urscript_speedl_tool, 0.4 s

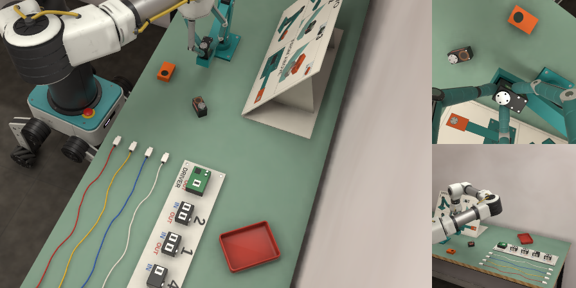R 30 949 850, 16 98 7, 33 -12 94, 23, tips 0 -17 199, 16 10 200, -16 10 199. Camera 1095, 5 86 51, 100 -6 0

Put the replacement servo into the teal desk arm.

speedl(in_tool([0.003, -0.003, 0.010, 0.07, 0.09, 0.01]), a=5)
rq_move(243)
set_thumb([0.000, 0.000, 0.000])
set_index([0.000, 0.000, 0.000])
set_middle([0.000, 0.000, 0.000])
